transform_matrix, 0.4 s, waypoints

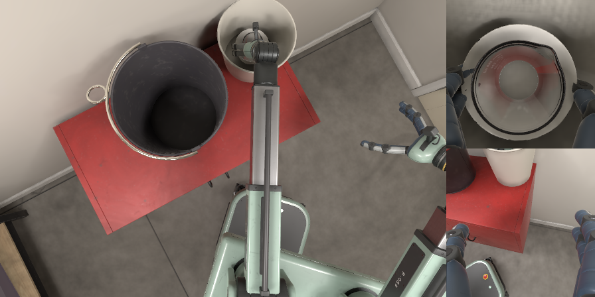R 591 -27 1211, 38 66 -65, 87 -50 0, 126, tips 0 -75 146, 12 74 147, -12 74 147. L 791 389 974, 40 18 -90, 41 -91 0, 107, tips 0 63 146, 12 -62 146, -12 -61 147. Camera 357 382 2025, 5 0 -100, 29 -96 2
right matrix: 0.326 0.866 0.379 0.591 0.567 -0.500 0.655 -0.027 0.757 0.001 -0.654 1.211; gripper: 0.126; thumb: 0.000 -0.075 0.146; index: 0.012 0.074 0.147; middle: -0.012 0.074 0.147
left matrix: 0.823 0.408 0.396 0.791 0.366 -0.913 0.180 0.389 0.436 -0.004 -0.900 0.974; gripper: 0.107; thumb: 0.000 0.063 0.146; index: 0.012 -0.062 0.146; middle: -0.012 -0.061 0.147

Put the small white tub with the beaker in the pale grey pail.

right matrix: 0.327 0.866 0.378 0.591 0.566 -0.500 0.656 -0.027 0.757 0.000 -0.654 1.211
left matrix: 0.822 0.408 0.397 0.791 0.366 -0.913 0.181 0.389 0.436 -0.003 -0.900 0.959; gripper: 0.093; thumb: 0.000 0.048 0.148; index: 0.012 -0.046 0.148; middle: -0.012 -0.046 0.149
